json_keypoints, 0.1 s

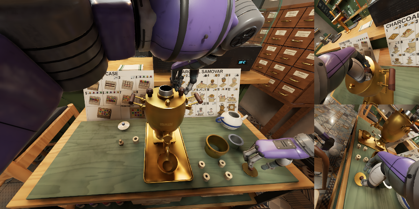R 316 -402 69, 0 0 -100, 46 89 0, 28, tips 15 26 124, 23 68 125, 6 68 126, -10 40 66. L 527 -154 287, 0 0 -100, -86 -52 0, 20, tips 15 -30 124, 24 -64 126, 6 -66 125, -10 -40 63. Base. Head -8 37. Camera 196 -12 479, 79 -11 -60, -14 -99 0
{"right": {"points": [316.4, -402.5, 189.2, 305.1, -423.5, 69.2, 326.9, -381.3, 69.1], "thumb": [15.0, 25.5, 124.5], "index": [23.3, 68.0, 125.4], "middle": [5.8, 68.1, 125.5], "ring": [-9.8, 40.2, 66.1]}, "left": {"points": [527.0, -154.7, 406.8, 510.2, -164.4, 286.8, 544.4, -143.8, 286.9], "thumb": [15.2, -29.9, 124.0], "index": [23.8, -64.2, 125.6], "middle": [6.2, -65.5, 124.9], "ring": [-9.8, -40.2, 63.4]}, "base": [0.0, 0.0, 0.000], "head": [-0.139, 0.647]}

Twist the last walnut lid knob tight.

{"right": {"points": [316.5, -402.3, 189.1, 305.2, -423.3, 69.2, 327.0, -381.1, 69.1], "thumb": [15.1, 25.6, 124.5], "index": [23.4, 68.1, 126.1], "middle": [5.8, 68.1, 125.6], "ring": [-9.8, 40.2, 66.2]}, "left": {"points": [527.0, -153.6, 406.8, 515.1, -156.1, 286.8, 539.7, -150.2, 286.9], "thumb": [15.7, -35.5, 122.6], "index": [22.8, -60.0, 124.5], "middle": [6.1, -62.4, 123.6], "ring": [-9.8, -40.2, 60.4]}}
